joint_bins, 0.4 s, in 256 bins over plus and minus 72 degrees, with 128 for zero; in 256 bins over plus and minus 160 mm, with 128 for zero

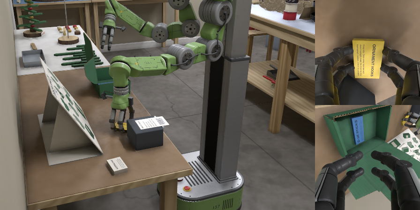R joints 29 -24 89 59 114 -151 -21, 490 -218 1030, 32 63 -71, 2 74 67, 14, tips 19 -15 147, 18 15 147, -18 15 147, -18 -15 147. L joints 18 10 66 23 43 -123 73, 567 353 854, 0 0 -100, -67 -74 0, 47, tips 19 32 146, 18 -31 146, -18 -31 146, -18 32 146. Torso joints 676. Base. Camera 906 1647 1574, -32 -85 -42, -94 35 1

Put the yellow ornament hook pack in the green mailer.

128 128 128 128 128 128 128 28 128 128 128 128 128 128 128 128 128 128 128 128 128 129 133 125 131 123 131 65 128 128 128 128 128 128 128 128 128 128 128 128 128 128 128 128
